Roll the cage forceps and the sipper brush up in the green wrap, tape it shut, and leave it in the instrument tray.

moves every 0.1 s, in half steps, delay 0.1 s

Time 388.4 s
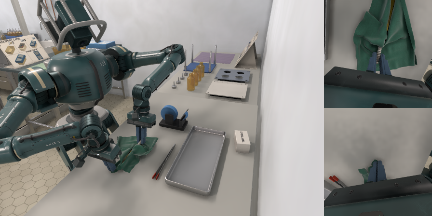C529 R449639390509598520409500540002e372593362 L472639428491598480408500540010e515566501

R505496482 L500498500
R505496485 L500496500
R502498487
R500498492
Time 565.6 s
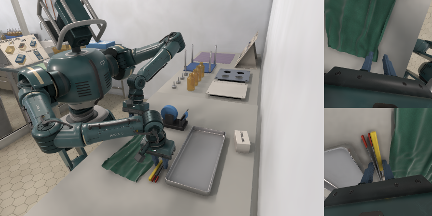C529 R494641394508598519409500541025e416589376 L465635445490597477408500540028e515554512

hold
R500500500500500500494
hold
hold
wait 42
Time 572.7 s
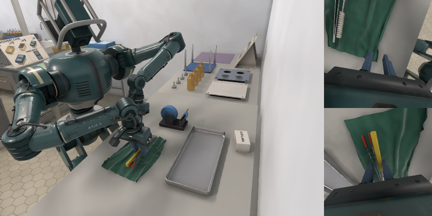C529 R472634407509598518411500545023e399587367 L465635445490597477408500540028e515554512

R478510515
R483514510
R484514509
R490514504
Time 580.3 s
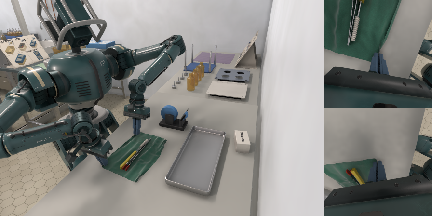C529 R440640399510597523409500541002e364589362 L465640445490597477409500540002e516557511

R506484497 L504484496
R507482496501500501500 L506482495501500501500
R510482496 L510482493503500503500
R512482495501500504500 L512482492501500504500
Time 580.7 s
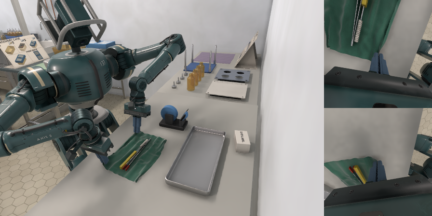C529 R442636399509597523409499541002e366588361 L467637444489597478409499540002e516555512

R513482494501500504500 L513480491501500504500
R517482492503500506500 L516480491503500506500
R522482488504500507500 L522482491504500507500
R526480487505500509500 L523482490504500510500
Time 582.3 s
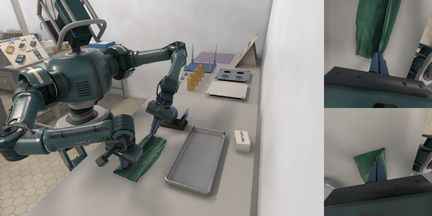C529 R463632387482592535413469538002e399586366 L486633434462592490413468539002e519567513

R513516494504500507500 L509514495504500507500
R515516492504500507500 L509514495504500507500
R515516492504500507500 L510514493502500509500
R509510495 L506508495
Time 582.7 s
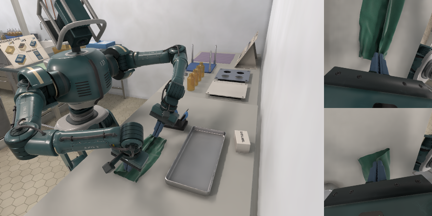C529 R466636386477590538415462537002e404588369 L488636433457590492415463538002e519570510

R503504497
hold
hold
R493492504497500497500 L496492504499500496500
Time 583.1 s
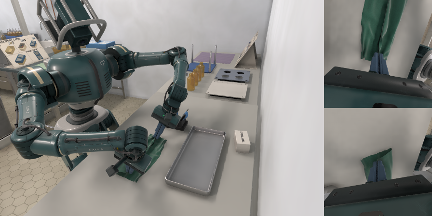C529 R467637385476589538415461537002e405588369 L488636432455589492416461538002e519571510

R484482509495500491500 L488484508496500490500
R480476510494500487500 L484478509495500486500
R478478512496500487500 L481478509495500488500
R474480513496500487500 L478482512495500488500
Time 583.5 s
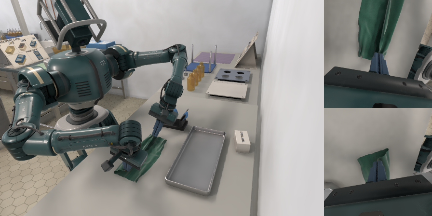C529 R463633387482592535413469538002e397587366 L486633434462592490413469539002e518566513

R468480515495500488500 L474484516495500488500
R467482517495500488500 L472484517495500488500
R468486515495500488500 L472486514495500488500
R468494515495500488500 L471492516495500488500e493470507
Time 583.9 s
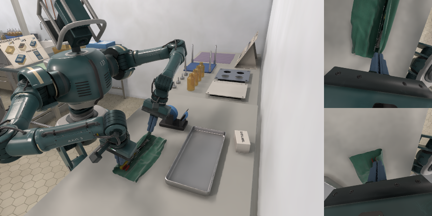C529 R457629390490594531411478539002e387586363 L481630437470594486411477540002e518561516

R467500517495500488500e451496491 L470498514494500487500
R467502517496500487500e449494492 L468502515494500487500
R467502517496500487500 L468504515495500488500
R468510515495500488500 L471510516495500488500
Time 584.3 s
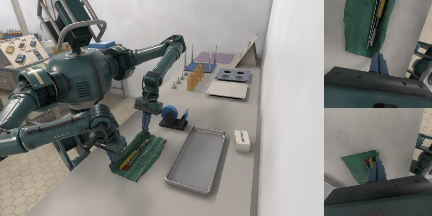C529 R450629393499596528409488540002e377585361 L474629440479596482409487540002e516556516

R472516514495500488500 L475516514495500488500
R474520513494500487500 L475520514495500486500
R474518513494500487500 L475520512495500486500
R477520510495500488500 L480520510494500487500
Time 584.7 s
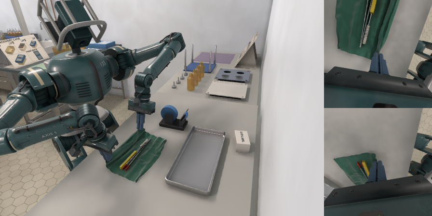C529 R444633397509597523409499541002e368587361 L468633443489597478409499541002e515553513

R485520508496500487500 L487520509495500488500
R490522507496500487500 L490518509495500488500
R488518505494500487500 L490516507494500487500
R490516504494500487500 L490514504494500487500
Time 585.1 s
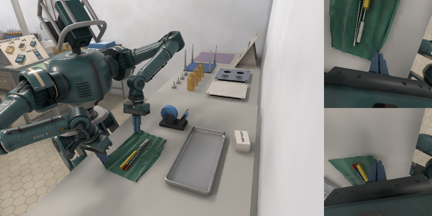C529 R441637398517596520409507540002e361588362 L466637445496597474409507540002e514552510

R496512504494500487500 L494512503495500486500
R496510501495500488500 L497512503496500487500e490490474
R494510503495500488500 L497510503495500488500
hold
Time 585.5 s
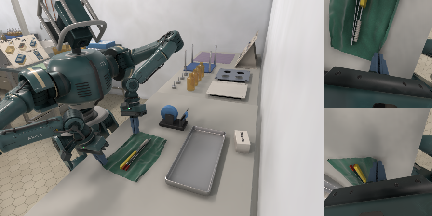C529 R440639399525595516410517540002e355588363 L465639445505596471410517540002e512551504

hold
hold
hold
R500500500500500500514
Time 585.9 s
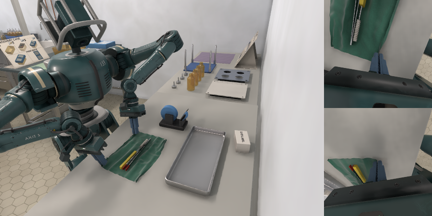C529 R440640399527595515410519540002e355588363 L465640445507595470410519540002e512551504

R500500500500500500507
hold
hold
R500500500500500500509
hold
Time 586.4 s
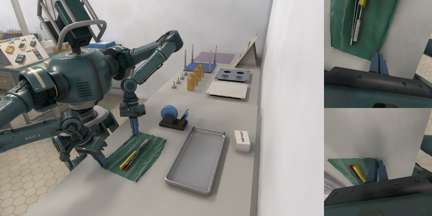C529 R440640399527595515410519540007e355588363 L465640445507595470410519540002e512551504

hold
hold
R499494501500500500503
R497486503
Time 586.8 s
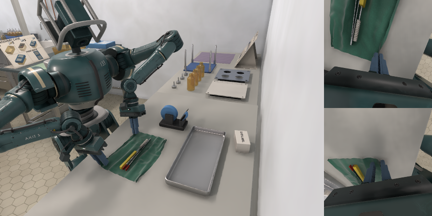C529 R440639399527595515410519540019e355588363 L465640445507595470410519540002e512551504

R496478501499500499503
R496476501
R508480506500500503503
R532488511502502509500
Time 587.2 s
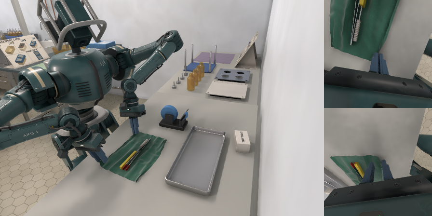C529 R439635399528595515411520540025e355587363 L465640445507595470410519540002e512551504

R550494517504504513503
R559494520503504516500
R559494520502504514503
R559494520502504514500
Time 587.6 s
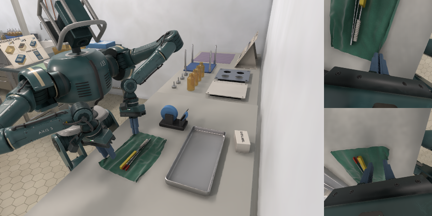C529 R449634403519597516410511542031e374588361 L465640445507595470410519540002e512551504

R556494517504504513503
R556492517504504513500
R547496514501502510500
R533504510
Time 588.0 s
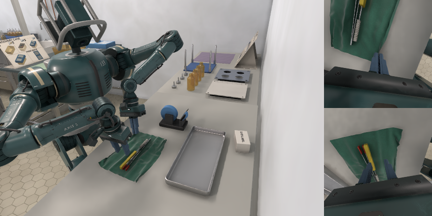C529 R461632406510598518411501545034e390588364 L465640445507595470410519540002e512551504

R521512505e521498505
R518514505
R518512505
R517510506
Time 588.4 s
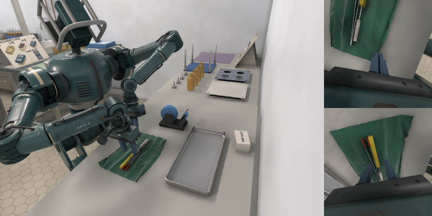C529 R465634408509598518411500545034e394588365 L465640445507595470410519540002e512551504

R511508503
R506504503
hold
hold
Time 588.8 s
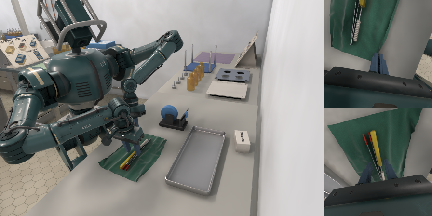C529 R467636409509598518411500545034e396589365 L465640445507595470410519540002e512551504

hold
R501506499501500501503
R501512499
R500514500
R500512500500500500494
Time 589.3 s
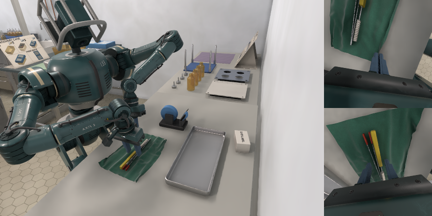C529 R468638409508598518411499545037e396590366 L465640445507595470410519540002e512551504

R501510499
R503508500499502499494
R501508501
R500506500500500500500
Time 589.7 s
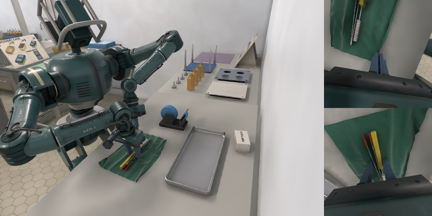C529 R468639409509598518411500545030e396590366 L465640445507595470410519540002e512551504

R500504500
R500502500
hold
hold
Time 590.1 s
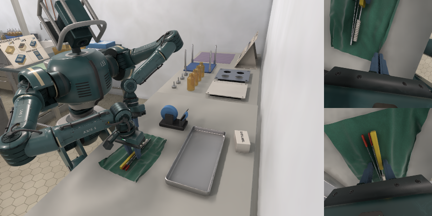C529 R468640409509598518411500545030e396591366 L465640445507595470410519540002e512551504

R500500500500500500494
hold
R500500500500500500494
hold
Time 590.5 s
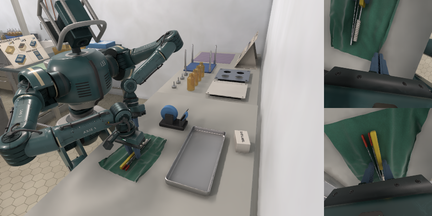C529 R468640409509598518411500545024e396591366 L465640445507595470410519540002e512551504

R500500500500500500494
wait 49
R500496500
R499492501
R499490501
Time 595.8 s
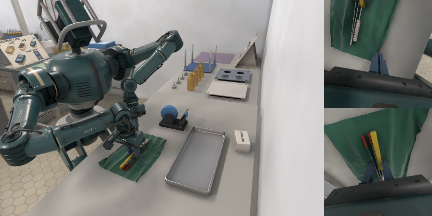C529 R468640409509598518411500545023e396590366 L465640445507595470410519540002e512551504

R497490503
R491494505500502500500
R485498508500504500500
R483500510500506500500
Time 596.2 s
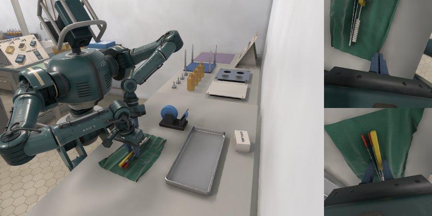C529 R467638409509598518411500546023e395590365 L465640445507595470410519540002e512551504

R481500512500506500500
R487504509500504500500
R493508504
R499510501
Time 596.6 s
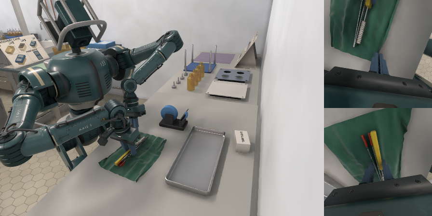C529 R463639411510598517413500549023e393591365 L465640445507595470410519540002e512551504

R499510501
hold
hold
hold
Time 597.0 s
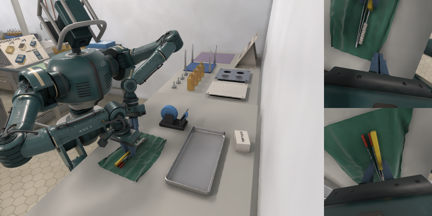C529 R463640412510598517413500549023e393591365 L465640445507595470410519540002e512551504

hold
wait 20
R500500500500500500490
hold
hold
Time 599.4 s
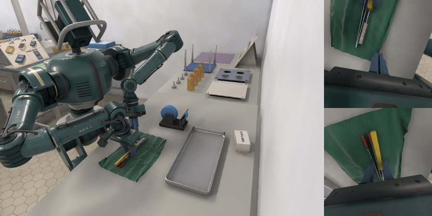C529 R463640412510598517413500549023e393591365 L465640445507595470410519540002e512551504

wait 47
R500500500500500500514
R500498500500500500506
hold
hold
hold
hold
hold
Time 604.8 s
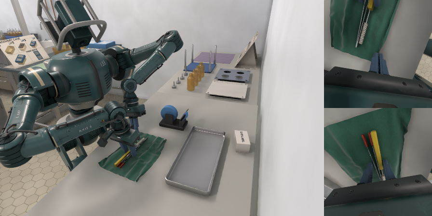C529 R463640412510598517413500549029e393591365 L465640445507595470410519540002e512551504

hold
R499496499
R497486497
R497476497500500500504
R497472497
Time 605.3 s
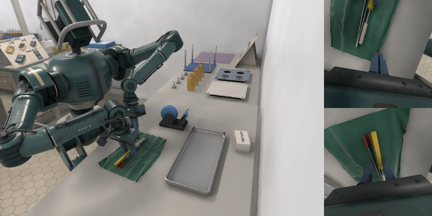C529 R463637411510598517413500549030e393590365 L465640445507595470410519540002e512551504

R489476494
R472484487501496499496
R457492482504494499495
R450496478504494499500
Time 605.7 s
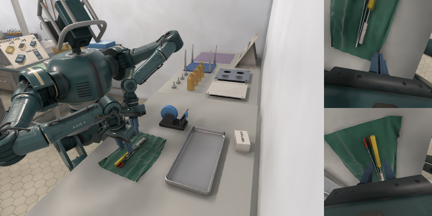C529 R458634409510598519412500547028e387589363 L465640445507595470410519540002e512551504

R449496476503494497500e437492490
R450498478501492499500e439490493
R452498476503492500500
R450498478504494499503
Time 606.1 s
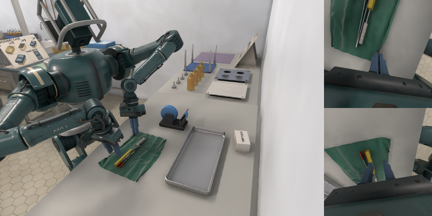C529 R446633403510597522409500542028e374587361 L465640445507595470410519540002e512550504

R451500479503496500500 L500502500
R464508487500496500495
R475518493500498500494
R479522495
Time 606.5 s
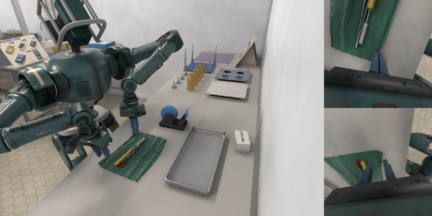C529 R439635401510597523409500541025e364587362 L465640445507595470410519540002e512551504

R483520494
R489516497
R496514498
R500512500
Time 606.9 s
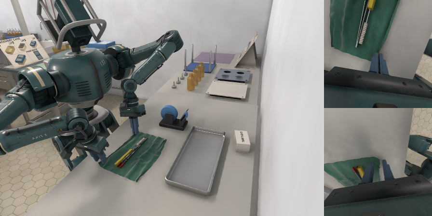C529 R437638400510597523409500540025e361588362 L465640445507595470410519540002e512551504

R501512499
R501512501
R501510501
hold
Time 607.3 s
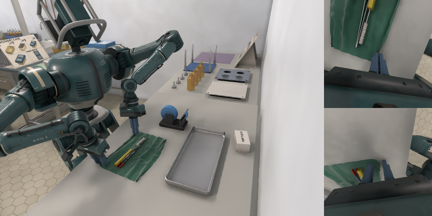C529 R437640400510597523409500541025e361589362 L465640445507595470410519540002e512550504

hold
hold
R500500500500500500496
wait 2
R500500500500500500496
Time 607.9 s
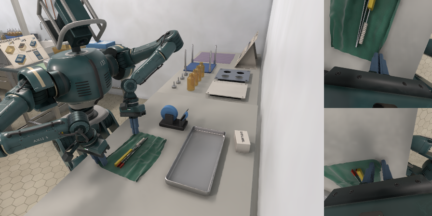C529 R437640400510597523409500541021e361589362 L465640445507595470410519540002e512551504

hold
R500500500500500500496
hold
R500500500500500500497
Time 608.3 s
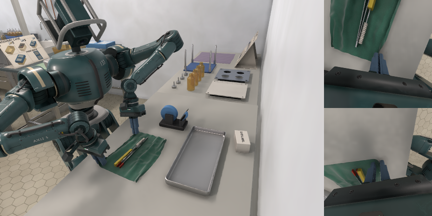C529 R437640400510597523409500541013e361589362 L465640445507595470410519540002e512550504

hold
R500502500500500500497
hold
R500500500501500501497
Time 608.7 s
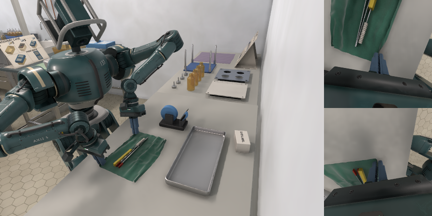C529 R437640400510597523409500541004e361589362 L465640445507595470410519540002e512550504

hold
R500502500500500500500
hold
hold
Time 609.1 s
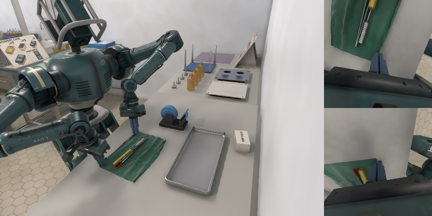C529 R437640400510597523409500541002e361589362 L465640445507595470410519540002e512550504

R499500499500500500506
hold
hold
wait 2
R501496499 L501494499505500509500
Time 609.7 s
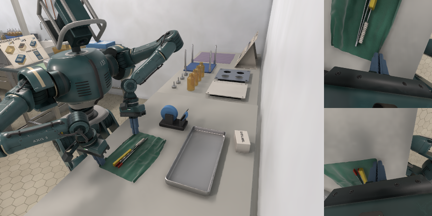C529 R437640400510597523409500541002e361589362 L465640445507595470410519540002e512551504

R506488497 L504490499509500519500
R507484496 L507486496510500526500
R507484496 L507488496510500526500
R507484493503500506500 L507486493509500522500
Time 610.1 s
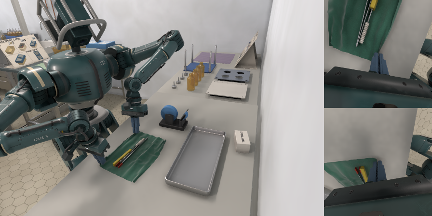C529 R438638400510597523409500541002e362588362 L466638445494597475409505540002e514552510

R512482492504500510500 L509482492508500515500
R512482492506500513500 L515482492505500512500
R510482493506500513500 L515482492505500512500
R515484492506500516500 L517484490506500516500
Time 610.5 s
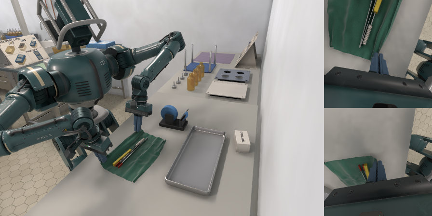C529 R440634398503596526409492540002e368588361 L468634443483597480409493540002e516554514

R520486490508500517500 L520486487509500519500
R523488487509500519500 L523486487508500520500
R523490487508500517500 L523488487508500517500
R523494487506500519500 L522494485508500517500
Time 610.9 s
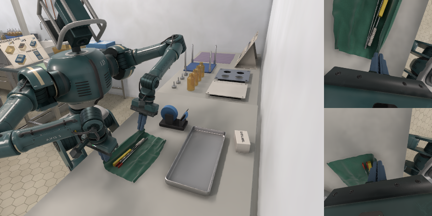C529 R444631396491594532411478539002e378587362 L472631441471594485411478540002e517559516

R520500487508500520500 L523502484509500519500
R522502485509500519500 L523504484509500519500
R523502487508500517500e548496508 L522504485509500519500
R519508488506500516500e543496509 L517508490508500517500e501524489
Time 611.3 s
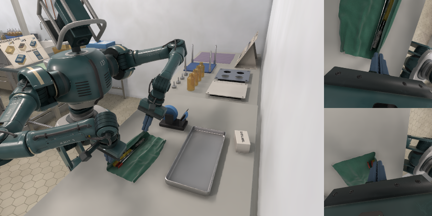C529 R449631393479590537415464538002e388587363 L477631438458590491415464538002e518565514

R517512490506500516500 L516514494506500516500e502522490
R513514491506500516500 L516516494505500514500e502522490
R515516492506500516500e538500512 L514518495505500514500e502526487
R512516492506500513500e531496510 L512516495506500513500
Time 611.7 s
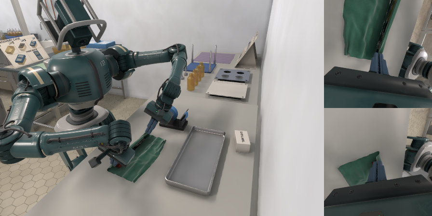C529 R453634391467584542420451535002e396588365 L481634436447585496420452536002e519570511

R510512493504500510500e528494510 L509516495507500510500
R507512496504500510500e525496510 L506516495505500509500
R507512496504500510500e525496510 L506516495504500510500
R506510497e517498506 L504512496
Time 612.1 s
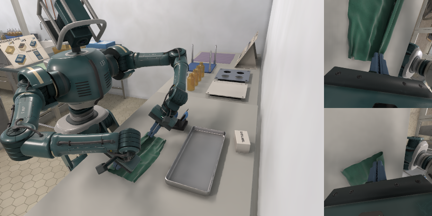C529 R454636390461581545424445534002e402587368 L482637435441581499424445534002e518574509

L501504499
hold
hold
hold
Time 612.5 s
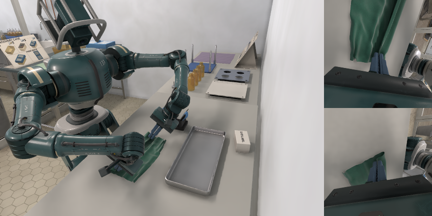C529 R455637390460580545425444533002e402586368 L482638435440580499425444534002e518574508

R501500499500500500514 L503500500500500500515
R501500499500500500507e503492500 L503498500500500500507
R501500499e503490500 L503498497
R503498500 L503498497
